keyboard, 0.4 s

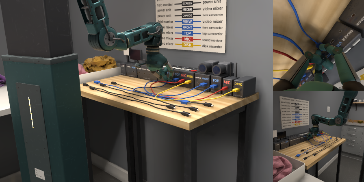R 124 319 1387, 43 82 38, 61 -57 55, 19, tips 0 29 106, 10 6 153, -11 6 153. Base. Camera 355, -1 26 97, 100 5 0

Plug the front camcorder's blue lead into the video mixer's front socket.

> a6 f1 s5 thumb 0 -1 -2 middle 1 -1 -2
